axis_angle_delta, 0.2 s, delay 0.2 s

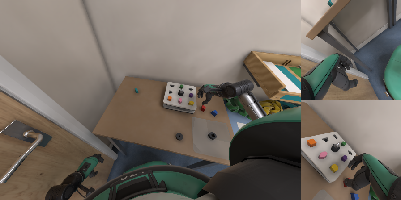R 372 -423 906, 1 0 -100, 96 -27 1, 35, tips 15 21 124, 24 72 125, 7 72 125, -10 40 66, -22 39 59. L 245 238 644, 0 1 -100, -88 47 1, 40, tips 15 -19 125, 21 -74 125, 4 -74 125, -12 -75 122, -27 -77 109. Base. Camera 105 -22 1352, 60 -19 -78, -28 -96 2

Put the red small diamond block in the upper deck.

right position: -0.5 -2.5 -1.3; rotation: 0.00 0.01 -1.00 34.5; gripper: 3.5; thumb: 0.0 0.0 0.0; index: 0.0 0.0 0.0; middle: 0.0 0.0 0.0; ring: 0.0 0.0 -0.1; little: 0.0 0.0 0.0
left position: 0.0 0.0 0.0; thumb: 0.1 0.0 -0.1; index: 0.0 0.0 0.0; middle: 0.0 -0.1 0.0; ring: 0.0 0.0 0.0; little: 0.0 0.0 0.0
